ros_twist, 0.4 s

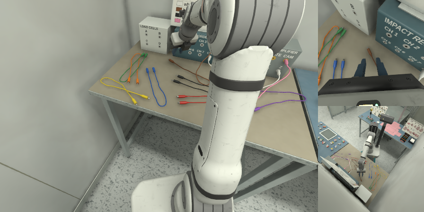R 665 -73 88, 49 8 -87, 17 -99 0, 29. Base. Head -10 49. Camera 1 136 475, 64 -11 -76, -17 -98 0

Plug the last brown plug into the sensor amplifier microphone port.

twist: {linear: {x: 0.056, y: 0.023, z: -0.082}, angular: {x: -0.02, y: -0.01, z: 0.10}}
gripper: {position: 0.029}
cmd_vel: {linear: {x: 0.000, y: 0.000}, angular: {z: 0.000}}
head: {pan: 0.00, tilt: 0.00}
